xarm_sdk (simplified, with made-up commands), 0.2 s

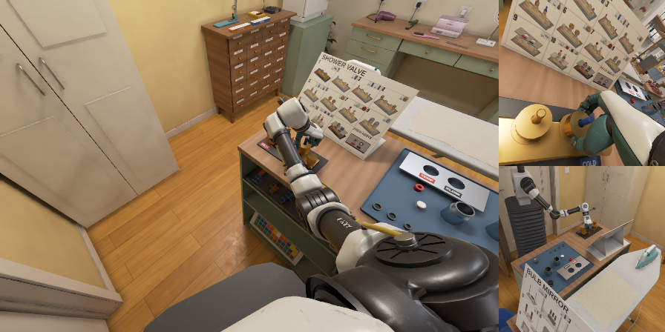R 498 -486 67, 1 0 -100, -7 -100 -1, 43, tips 13 17 124, 25 75 125, 5 74 125, -10 43 56, -22 42 51. Base. Head -25 50. Camera 65 -36 643, 57 -27 -77, -42 -91 0
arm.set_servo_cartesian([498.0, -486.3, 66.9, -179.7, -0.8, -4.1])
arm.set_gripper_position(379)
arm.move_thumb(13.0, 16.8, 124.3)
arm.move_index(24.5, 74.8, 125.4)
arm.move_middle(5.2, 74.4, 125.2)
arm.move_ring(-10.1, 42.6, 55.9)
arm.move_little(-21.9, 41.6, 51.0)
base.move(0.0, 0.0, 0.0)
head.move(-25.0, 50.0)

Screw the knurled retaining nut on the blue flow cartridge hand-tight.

arm.set_servo_cartesian([500.1, -486.0, 67.2, -179.6, -0.3, -29.6])
arm.set_gripper_position(248)
arm.move_thumb(17.9, 48.9, 116.1)
arm.move_index(22.6, 57.8, 121.5)
arm.move_middle(5.4, 59.3, 120.7)
arm.move_ring(-10.2, 43.2, 55.7)
arm.move_little(-21.3, 41.7, 51.5)
base.move(0.1, -0.1, 0.0)
head.move(-24.9, 50.0)
